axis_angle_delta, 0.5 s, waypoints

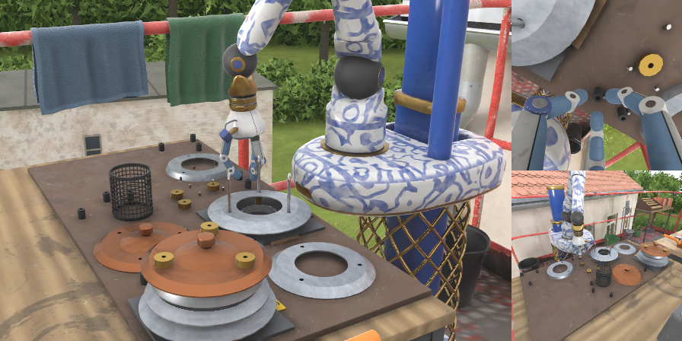R 319 -51 851, -6 2 -100, 9 -100 -3, 27, tips 0 -22 146, 19 11 146, -19 11 146. Base. Camera 955 1092 1361, -46 -81 -36, -87 50 0

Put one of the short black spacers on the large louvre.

position: 0.1 -0.1 -1.8; rotation: 0.01 -0.92 -0.39 0.1; gripper: 1.7; thumb: 0.0 0.6 0.1; index: -0.5 -0.3 0.1; middle: 0.5 -0.3 0.1
base: 0.0 0.0 0.0
